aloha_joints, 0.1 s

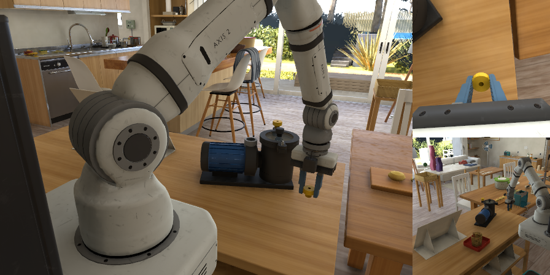R joints 24 48 104 0 28 -18, 544 -218 86, 0 0 -100, -11 -99 0, 30. Torso joints 585. Base. Camera -240 -296 528, 83 43 -36, 46 -89 1
[0.424, 0.833, 1.812, 0.000, 0.497, -0.316, 0.27, 0.585, 0.000, 0.000, 0.000]

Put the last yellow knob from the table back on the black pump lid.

[0.414, 0.754, 1.811, -0.001, 0.577, -0.799, 0.00, 0.585, 0.000, 0.000, 0.000]
